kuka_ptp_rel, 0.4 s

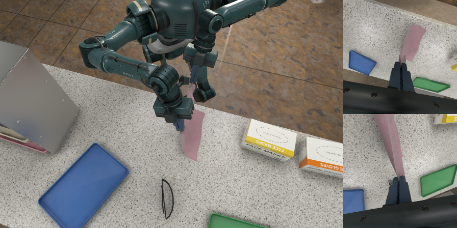R joints 124 48 -104 79 104 -87 72, 560 -299 225, 32 8 -95, 63 73 27, 2. L joints 122 1 -91 86 -74 68 -135, 414 -164 220, 29 -39 -88, 70 71 -8, 2. Torso joints 342. Camera 806 -447 891, -40 19 -89, 46 89 -1

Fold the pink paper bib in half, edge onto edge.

R: PTP_REL {A1 -0.74, A2 6.18, A3 -5.04, A4 6.35, A5 -0.65, A6 -1.07, A7 -0.87}
R: GRIP(0.0)
L: PTP_REL {A1 -2.97, A2 -5.50, A3 -3.26, A4 3.93, A5 -5.05, A6 -6.81, A7 9.47}
L: GRIP(0.0)
